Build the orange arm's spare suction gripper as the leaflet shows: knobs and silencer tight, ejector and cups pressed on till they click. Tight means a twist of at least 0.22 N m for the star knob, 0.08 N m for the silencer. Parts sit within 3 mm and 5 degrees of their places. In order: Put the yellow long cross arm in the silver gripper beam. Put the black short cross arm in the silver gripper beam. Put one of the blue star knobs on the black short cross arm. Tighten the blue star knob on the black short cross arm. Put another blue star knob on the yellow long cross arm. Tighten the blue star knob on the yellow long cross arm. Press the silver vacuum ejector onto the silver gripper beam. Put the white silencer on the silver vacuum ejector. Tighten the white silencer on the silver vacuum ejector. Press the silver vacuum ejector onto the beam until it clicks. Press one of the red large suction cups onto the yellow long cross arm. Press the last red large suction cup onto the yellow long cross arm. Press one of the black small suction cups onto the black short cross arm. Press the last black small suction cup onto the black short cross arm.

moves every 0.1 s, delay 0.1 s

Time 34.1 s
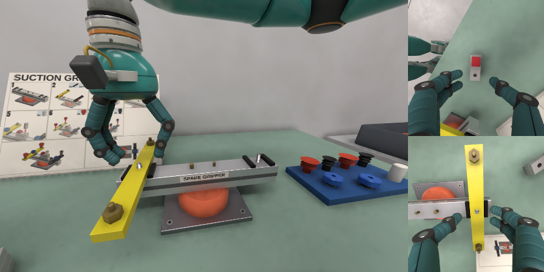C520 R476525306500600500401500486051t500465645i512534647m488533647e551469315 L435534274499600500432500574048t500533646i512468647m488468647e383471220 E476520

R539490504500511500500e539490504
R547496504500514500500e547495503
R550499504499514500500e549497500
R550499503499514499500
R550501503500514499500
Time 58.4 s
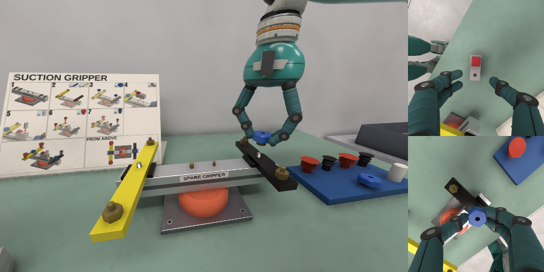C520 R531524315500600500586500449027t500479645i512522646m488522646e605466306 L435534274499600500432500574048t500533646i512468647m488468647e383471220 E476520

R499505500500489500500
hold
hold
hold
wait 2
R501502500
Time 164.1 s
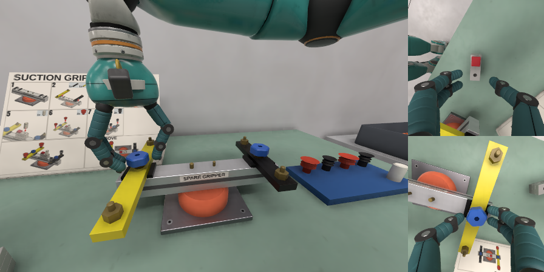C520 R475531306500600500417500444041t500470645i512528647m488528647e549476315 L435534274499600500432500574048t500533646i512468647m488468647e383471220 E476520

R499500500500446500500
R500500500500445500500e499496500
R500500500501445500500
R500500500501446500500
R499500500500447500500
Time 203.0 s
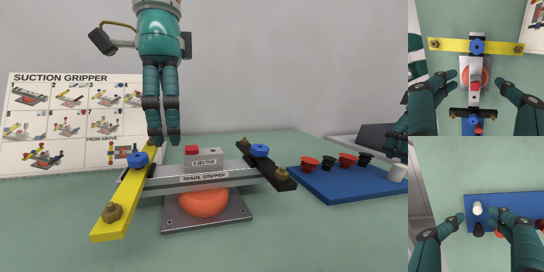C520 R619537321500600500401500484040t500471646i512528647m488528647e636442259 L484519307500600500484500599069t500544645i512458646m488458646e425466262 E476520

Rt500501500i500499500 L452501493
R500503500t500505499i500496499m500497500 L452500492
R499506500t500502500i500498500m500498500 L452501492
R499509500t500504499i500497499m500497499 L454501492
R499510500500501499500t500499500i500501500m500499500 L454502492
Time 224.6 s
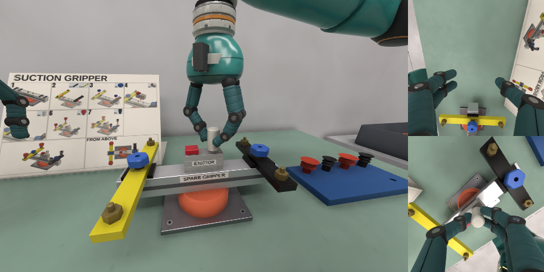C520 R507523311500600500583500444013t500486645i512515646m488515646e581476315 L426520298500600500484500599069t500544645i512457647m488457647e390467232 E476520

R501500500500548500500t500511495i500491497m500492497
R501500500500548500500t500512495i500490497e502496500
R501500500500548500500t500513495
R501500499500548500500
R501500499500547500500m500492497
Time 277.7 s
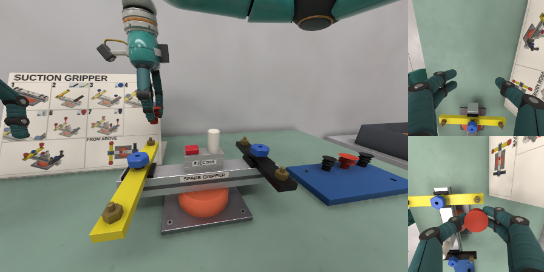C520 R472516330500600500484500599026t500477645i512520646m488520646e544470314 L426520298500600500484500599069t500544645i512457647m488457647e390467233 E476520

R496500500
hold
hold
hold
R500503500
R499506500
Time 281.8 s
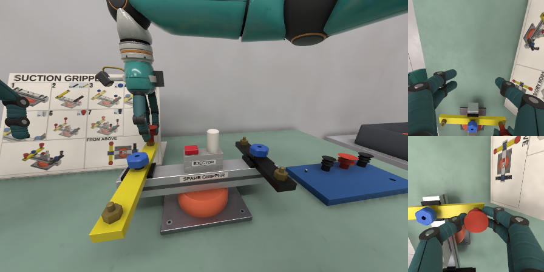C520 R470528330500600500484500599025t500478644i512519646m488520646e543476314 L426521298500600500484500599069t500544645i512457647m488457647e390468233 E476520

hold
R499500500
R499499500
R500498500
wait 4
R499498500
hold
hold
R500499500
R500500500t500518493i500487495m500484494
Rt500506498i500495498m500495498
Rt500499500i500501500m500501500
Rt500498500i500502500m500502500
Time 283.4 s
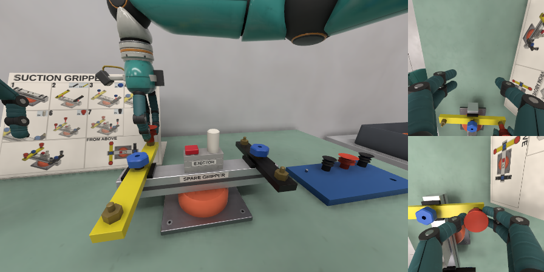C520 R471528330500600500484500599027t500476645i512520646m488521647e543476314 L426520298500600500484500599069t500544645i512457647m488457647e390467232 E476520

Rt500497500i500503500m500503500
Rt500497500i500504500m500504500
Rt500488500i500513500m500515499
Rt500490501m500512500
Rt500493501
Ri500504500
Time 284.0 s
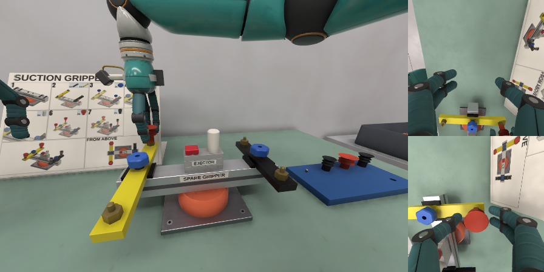C520 R471528330500600500484500599051t500465645i512532646m488534647e543476314 L426520298500600500484500599069t500544645i512457647m488457647e390467232 E476520

hold
hold
R500490500
R501479500
R504470500
R510469500
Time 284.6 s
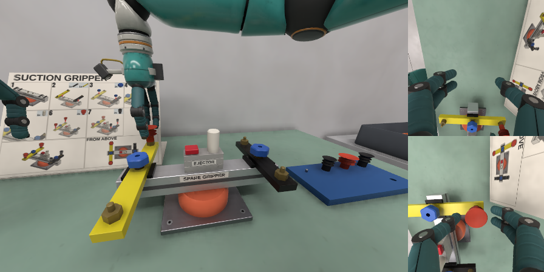C520 R471522330500600500484500599054t500464646i512534646m488535647e544472314 L426520298500600500484500599069t500544645i512457647m488457647e390467232 E476520

R524479500
R537493501e538495508
R545502502
R546504502
R546502502
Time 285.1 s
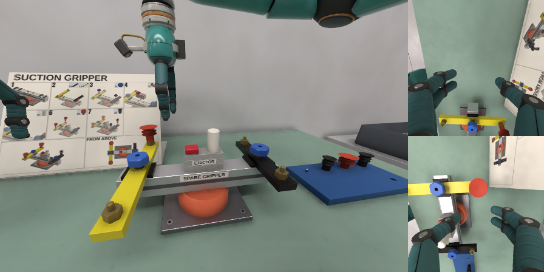C520 R485515330500600500484500599054t500464646i512534646m488535647e558469317 L426520298500600500484500599069t500544645i512457647m488457647e390467233 E476520

R546501501
R545502501
R545503502
R546503502
R547502502
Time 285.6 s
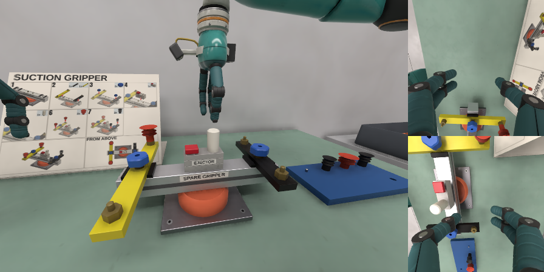C520 R510516331500600500484500599054t500464646i512534646m488535647e582470315 L426520298500600500484500599069t500544645i512457647m488457647e390467233 E476520

R547501502
R548501501e543491481
R547503500
R546504501
R546503501
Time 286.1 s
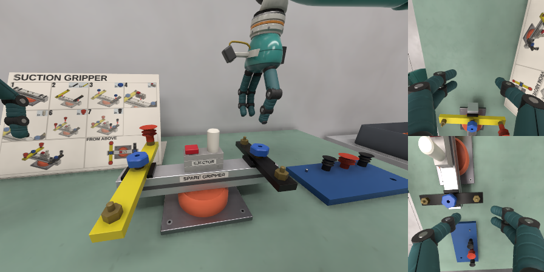C520 R538517332500600500484500599054t500464646i512534646m488535647e610467303 L426520298500600500484500599069t500544645i512457647m488457647e390467232 E476520

R546500500
R547500500
R547502501
R546504502
R546504502
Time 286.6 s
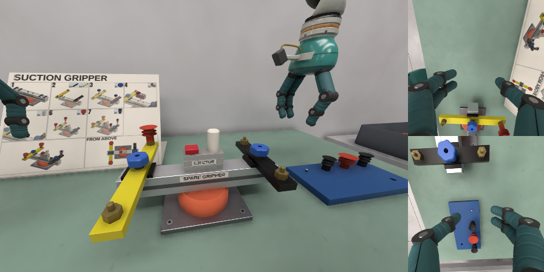C520 R561518332500600500484500599054t500464646i512534646m488535647e624461291 L426520298500600500484500599069t500544645i512457647m488457647e390467232 E476520

R547504502
R547503502
R547502502
R545502502
R541508501
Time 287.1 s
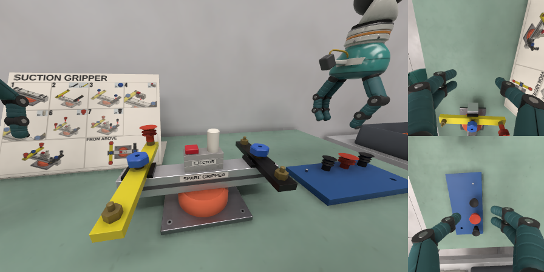C520 R589520333500600500484500599054t500464646i512534646m488535647e634450273 L426520298500600500484500599069t500544645i512457647m488457647e390467232 E476520

R534516500
R520528499
R507537499
R500535499
R499527500
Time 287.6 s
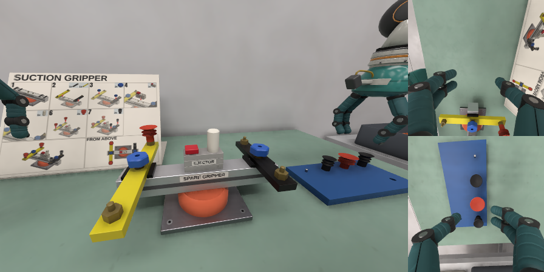C520 R601532333500600500484500599054t500464646i512534646m488535647e634449271 L426520298500600500484500599069t500544645i512457647m488457647e390467233 E476520

R499515500
hold
hold
hold
hold
R499503501
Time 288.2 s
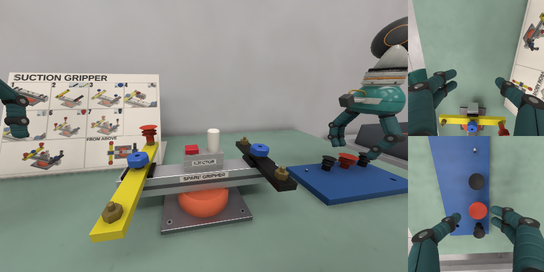C520 R601539333500600500484500599054t500464646i512534646m488535647e634452273 L426520298500600500484500599069t500544645i512457647m488457647e390467233 E476520

R499507502
R500511502
R501514502
R500515501
R499514501
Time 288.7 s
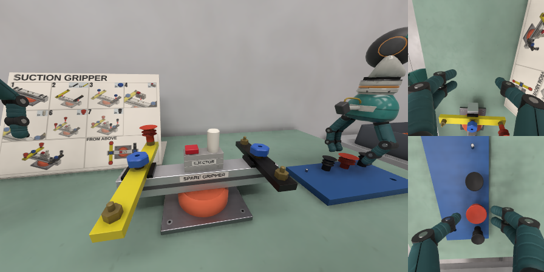C520 R601544334500600500484500599054t500464646i512534646m488535647e634454274 L426520298500600500484500599069t500544645i512457647m488457647e390467233 E476520

R499511500
R499508500
R500504500
hold
hold
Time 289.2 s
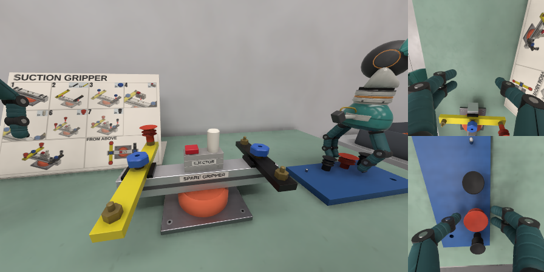C520 R600548334500600500484500599054t500464646i512534646m488535647e634457276 L426520298500600500484500599069t500544645i512457647m488457647e390467233 E476520

Rt500505500i500496501m500496500
Rm500495500
Rt500506500i500495500m500495500
Rt500506500i500494500m500495500
Rt500506500i500494500m500495500
Rt500506500i500495500m500495500
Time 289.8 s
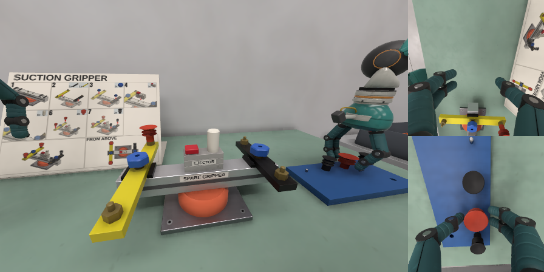C520 R600548334500600500484500599041t500471646i512528647m488529647e634457276 L426520298500600500484500599069t500544645i512457647m488457647e390467233 E476520

Rt500506500i500494500m500495500
Rt500506500i500494500m500495500
Rt500506500i500494500m500495500
Rt500501500i500498500m500499500
Rt500511496i500493498m500493498
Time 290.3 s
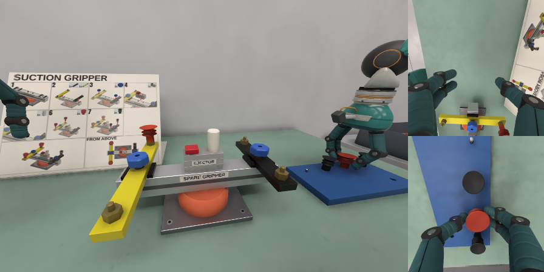C520 R600548334500600500484500599029t500477647i512522647m488524647e634457276 L426520298500600500484500599069t500544645i512457647m488457647e390467232 E476520

Rt500520491i500486495m500485495
Rt500527487i500480492m500479492
Rt500525488
Ri500480493m500479493
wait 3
R500498500
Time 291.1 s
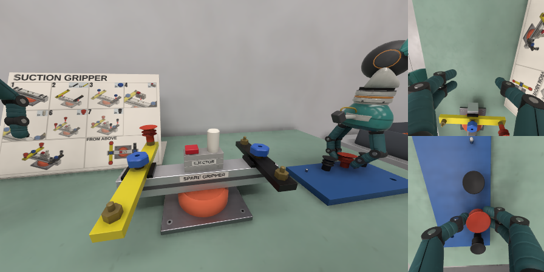C520 R600548334500600500484500599025t500480645i512520646m488523646e634457276 L426520298500600500484500599069t500544645i512457647m488457647e390467233 E476520

R500496500
R500495500
R500494500
R500491500
R500489500
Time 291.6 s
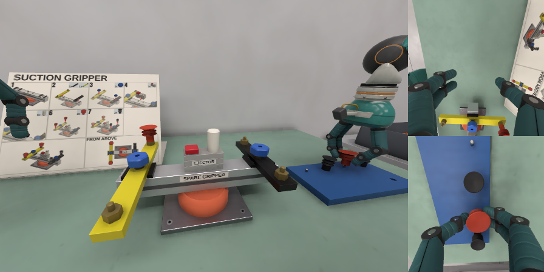C520 R600546334500600500484500599025t500480645i512520646m488523646e634456276 L426520298500600500484500599069t500544645i512457647m488457647e390467232 E476520

hold
hold
R500500500
hold
R500498500
R500490500
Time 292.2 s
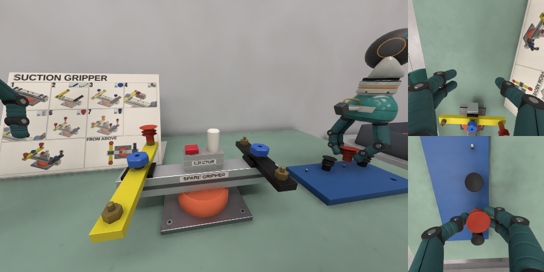C520 R600543334500600500484500599025t500480645i512520646m488523646e634454275 L426520298500600500484500599069t500544645i512457647m488457647e390467232 E476520

R501480500
R500469501
R498463500
R492465497
R484471493
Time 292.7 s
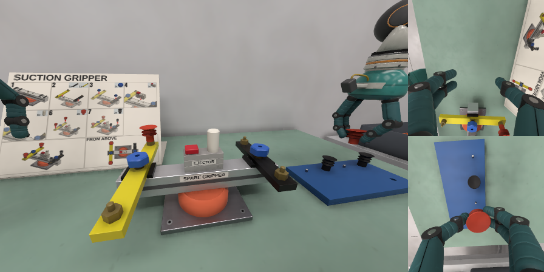C520 R600529334500600500484500599025t500480645i512521646m488523646e634450271 L426520298500600500484500599069t500544645i512457647m488457647e390467232 E476520

R475478490
R468485486
R463490483
R461493482
R460495483
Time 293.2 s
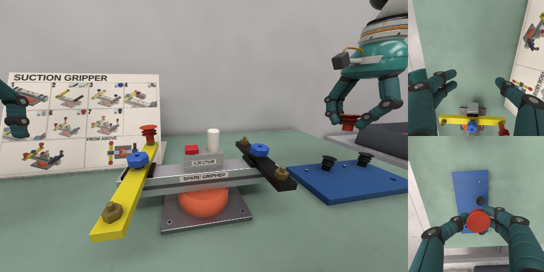C520 R582519326500600500484500599025t500480645i512520646m488523646e633450273 L426520298500600500484500599069t500544645i512457647m488457647e390467233 E476520

R459497482
R459497482e490512522
R459496481e487511524
R459495482
R459496482
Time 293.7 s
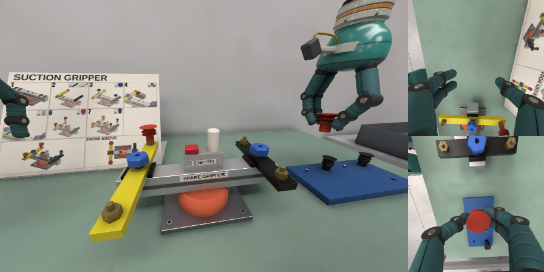C520 R562517317500600500484500599025t500480645i512520646m488523646e629455282 L426520298500600500484500599069t500544645i512457647m488457647e390467233 E476520

R459496482
R460498483501500500500
R459500483502500501500
R458501483
R459501483501500501500e462509527
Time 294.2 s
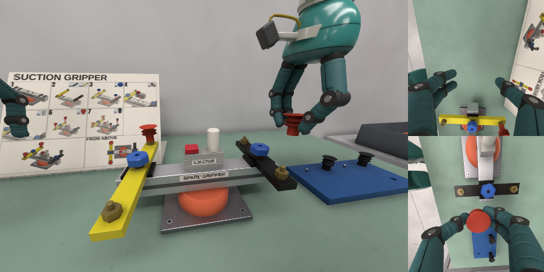C520 R539516307500600502484498599025t500480645i512520646m488523646e616463299 L426520298500600500484500599069t500544645i512457647m488457647e390467233 E476520

R460500482501500501500
R461500482502500501500t500524490i500480492m500479492
R460501482
R459500482502499501500
R459499482
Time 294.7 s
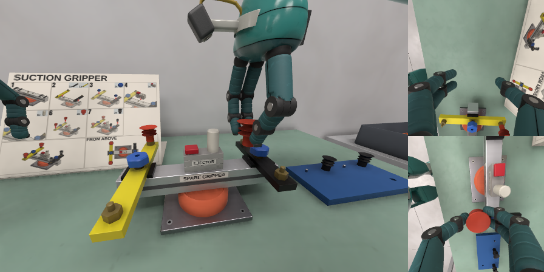C520 R515517297499600506484494598025t500480645i512520646m488523646e587468314 L426520298500600500484500599069t500544645i512457647m488457647e390467233 E476520

R459499482501500501500
R458499482502500501500
R458500481502500501500
R457500480502500501500
R458500480
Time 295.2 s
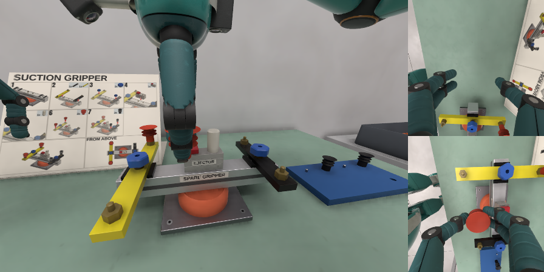C520 R492516287498600509484491598025t500480645i512520646m488523646e559469317 L426520298500600500484500599069t500544645i512457647m488457647e390467233 E476520

R461501482501500501500
R468501485501500502500
R478501489501500501500
R489500495501500501500
hold
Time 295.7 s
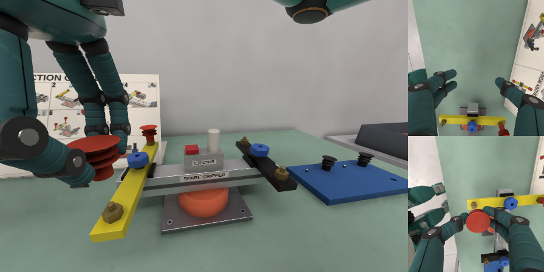C520 R478517280497599510484489598025t500480645i512520646m488523646e543468314 L426520298500600500484500599069t500544645i512457647m488457647e390467233 E476520

R500500500
hold
hold
hold
R501502500500500499500
R501505500
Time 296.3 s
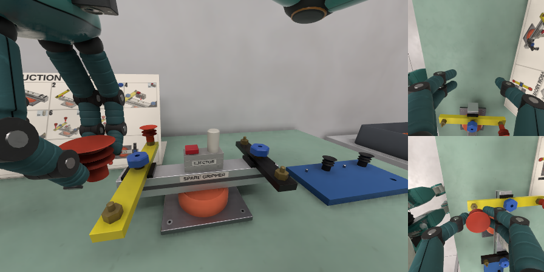C520 R478517280496599511484489598025t500480645i512520646m488523646e542468313 L426520298500600500484500599069t500544645i512457647m488457647e390467232 E476520

R501509500499500499500
R501512500498500498500
R501513501
R501512501499500498500
R501509500
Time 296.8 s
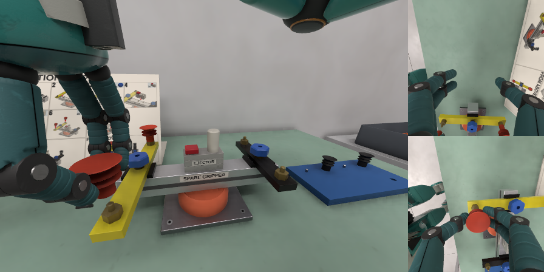C520 R478523280500600509484492598025t500480645i512520646m488523646e542472314 L426520298500600500484500599069t500544645i512457647m488457647e390467233 E476520

R500507500499500499500
R500504500
hold
hold
R499500500
R499501500
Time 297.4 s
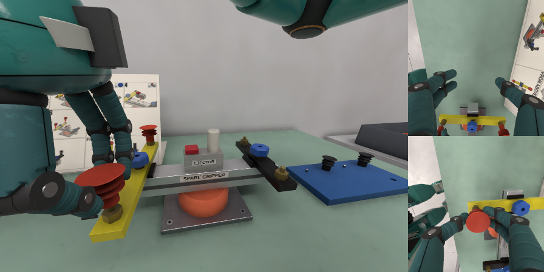C520 R478525280501600508483493598025t500480645i512520646m488523646e542473314 L426520298500600500484500599069t500544645i512457647m488457647e390467232 E476520

R499502500
hold
R500502500
R500503500
R500503500
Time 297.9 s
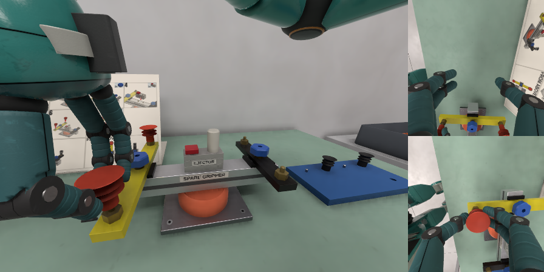C520 R478526280501600508484493598025t500480645i512520646m488523646e542474313 L426520298500600500484500599069t500544645i512457647m488457647e390467232 E476520

R499502500
hold
hold
R500502500
R500503500
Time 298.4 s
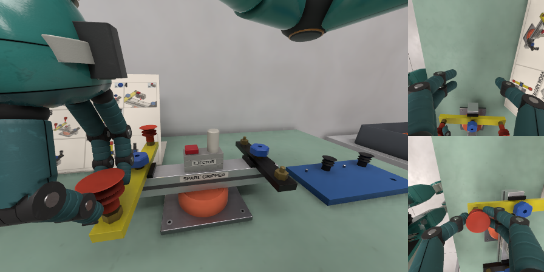C520 R478527280501600508483493598025t500480645i512520646m488523646e542474313 L426520298500600500484500599069t500544645i512457647m488457647e390467232 E476520

R500503500
R499503500
R499504500
R500505500
R499505500
